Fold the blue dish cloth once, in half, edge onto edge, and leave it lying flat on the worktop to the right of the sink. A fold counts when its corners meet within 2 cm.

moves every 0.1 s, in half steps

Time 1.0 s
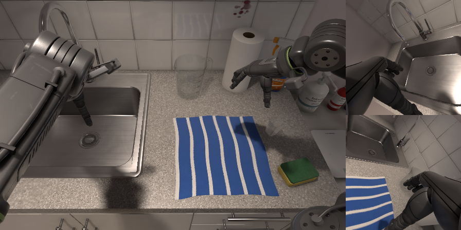C549 R549597352500600500429500571081t513490603i518589604m503590605r489590602l476588586e628570297 L447589331500600500571500429080t513510603i518411604m503410605r489410602l476412586e458551238

R500498496 L500498496m500501500r500501500
R494500499500498500500t500506501i500494501m500494500r500494500l500496502 L509500493500506500500t500494501i500506501m500506500r500506500l500504502
R485502506500496500500t500511501i500489501m500488500r500488500l500491504 L519502490500514500500t500489501i500511501m500512500r500512500l500509504
R474506515500494500500t500512501i500487501m500488500r500488500 L536508486500526500500t500488501i500513501m500512500r500512500
R464510520500492500500t500512500i500489500m500488500r500489500l500495502 L548512481500536500500t500488500i500511500m500512500r500512500l500505502
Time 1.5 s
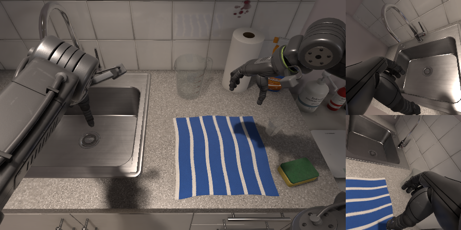C549 R546598354500600500428500569063t513501605i518576606m503578605r490578602l476580590e627570299 L451590330500600500564500423063t513499605i518424606m503423605r490423602l476420589e457550237

R459514524500490500500t500512500i500489500m500488500r500488500l501493502 L557516478500544500500t500488500i500511500m500512500r500512500l501507502
R455518525502488500500t500512500i500490500m500488500r500488500l501489502 L561518477500546498500t500489500i500510500m500511500r500510500l501511502
R455520527502488500500t500505500i500498500m500499500r500494500 L561522477500548498500t500490500i500504500m500503500r500505500e476500477
R457522527502488502500t501518497i500492499m500496499r500496500l500493500 L561524477500548498500t500499500i500501500m500502500l500504501
R457524525500490502500t500502500i500497500m500497500 L561526477500548498500t500498500i500503500m500502500r500502500l500503500
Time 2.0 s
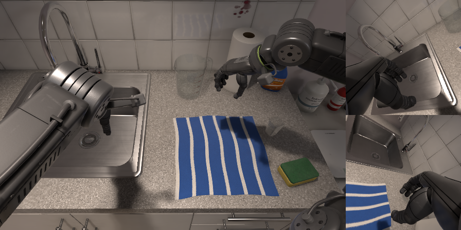C549 R537602360500600500422500562033t513520604i518564605m503566605r490565602l477567591e621571310 L464595326500600500533500406040t513486605i518433606m503433605r490433602l477431592e452549231

R459526524500490502500t500508499i500493499m500495499l500498500 L561528477500546498500t501485497i500511498m500507499
R459526524502488500500t500494501i500501500m500498500 L557532476500546500500t500499500i500501500m500501500r500501500l500501500
R459528524502488500500 L557534478500548500500
R459530524502488500500 L555536478500548498500
R461532524502488502500 L555538480500548498500e475528507
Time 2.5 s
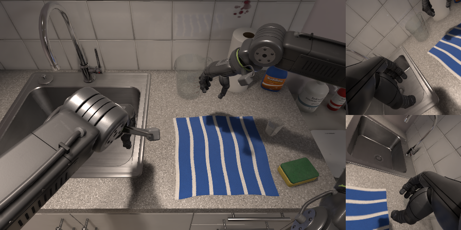C549 R528608366501600500417501555036t513515605i518563605m503563605r490564602l477566592e614571318 L477602322500600500499500400037t513485605i518435606m503435605r490435602l477433592e446553230

R461532522502488502500 L553540480500548498500l500501500
R463532522502488502500 L555540480500548498500t500501500
R464534520500490500500 L553542480500548498500
R464536520500490500500 L551544480500546500500
R464538518502488500500 L548546481500546500500
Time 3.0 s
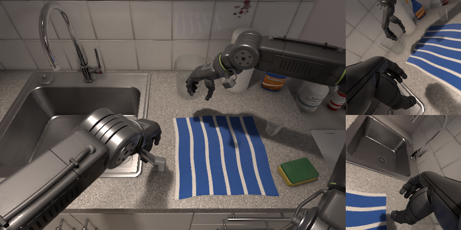C549 R520616371501600499412501548036t513515605i518564605m503563605r490564602l477566592e606571324 L488612318500600500464500407038t513486605i518435606m503435605r490435602l477433592e441560232

R468540518502488502500 L546546481500546500500e483546526
R470542519502488502500 L546548481500548498500e485552528
R470542517500488502500 L544550483500548498500e486554531
R470544517502488500500 L542554485500548498500
R472544515502488500500 L538554484500546500500
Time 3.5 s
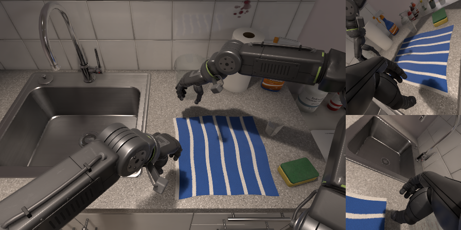C549 R513626376500600500408500540036t513515605i518564605m503563605r490564602l477566592e599572330 L498623315500600500433500425038t513486605i518435606m503435605r490435602l477433592e438571238

R474546513502490500500 L536556484500546500500
R477546511500490502500 L534554486500546500500
R479546510500492502500 L532556485500538498500
R481548510500494502500 L530558487500528498500
R483546508502496500500 L528556487500516500500e508534521
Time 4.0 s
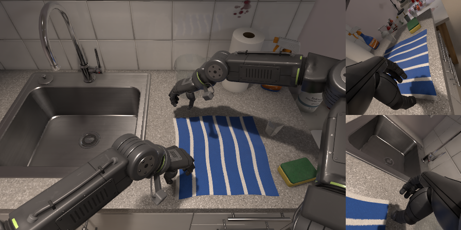C549 R508637379500600499406500534036t513515605i518564605m503563605r490564602l477566592e592575334 L505635313500600500415501447038t513486605i518435606m503435605r490435602l477433592e437584244

R487542507 L523552489e510522517
R492532503 L515538492e507512511
Le503508506
L502506496
hold
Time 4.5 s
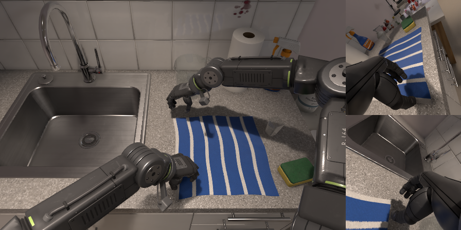C549 R506642380500600500406500533036t513515605i518564605m503563605r490564602l477566592e589576336 L507642312500600500414500449038t513486605i518435606m503435605r490435602l477433592e438587247

hold
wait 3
R501496494 L498498496
hold
L501498494
hold
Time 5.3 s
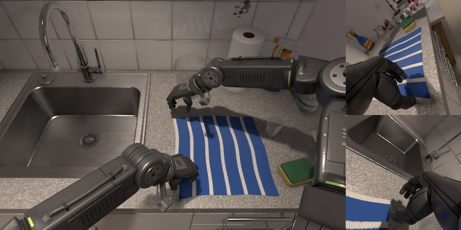C549 R506642379500600500406500533036t513515605i518564605m503563605r490564602l477566592e590576336 L507642312500600500414500449038t513486605i518435606m503435605r490435602l477433592e438587246

L500498496
hold
R501502494 L500502496
R501514488 L503518494
R504530480 L505534491
R506544479 L505546491500502500500
R506548479 L505550491e501520506
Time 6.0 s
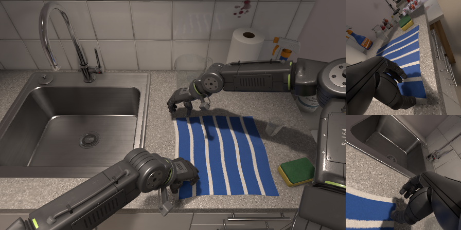C549 R507646377500600501406500533036t513515605i518564605m503563605r490564602l477566592e590577336 L508646311500600500414500449038t513486605i518435606m503435605r490435602l477433592e438589247

R504546484 L503546492
R501540488 L501538494
R501528492 L500528496
R501520494 L500520498
hold
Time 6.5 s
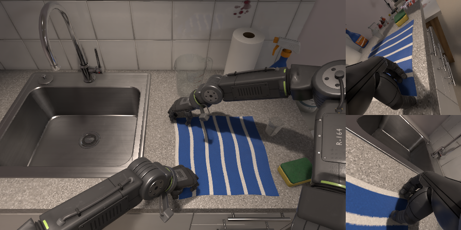C549 R507654376500600500406500533036t513515605i518564605m503563605r490564602l477566592e589579337 L508654311500600500414500449038t513486605i518435606m503435605r490435602l477433592e438592248

hold
hold
R500504498 L498504496
R500508498m500501501 L498508496
hold
L500508498
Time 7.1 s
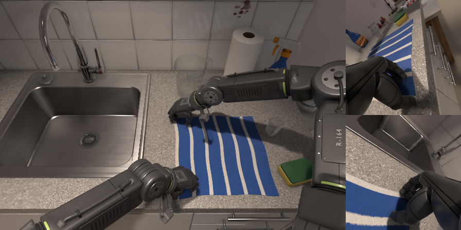C549 R507655375500600501406500533036t513515605i518563605m503563605r490564602l477566592e589579337 L508655310500600500414500449038t512486605i517435606m503435605r490435602l477433592e438593248

hold
Li500501499
Rt499500500
Rt500503500i500498500m500498500r500497500l500497500 Lt501497500i500503500m500503500r500503500l500502500
R502506496t500505500i500495500m500496500r500495500l500495500 L498506500t501495500i500504500m500505500r500505500l500504500
R502504496m500495500r500495500l500495500 L498504500r500505500l500504500
R500504496t500505500i500496500m500496500r500495500l500495500 L500504502i500504500m500505500r500505500l500504500
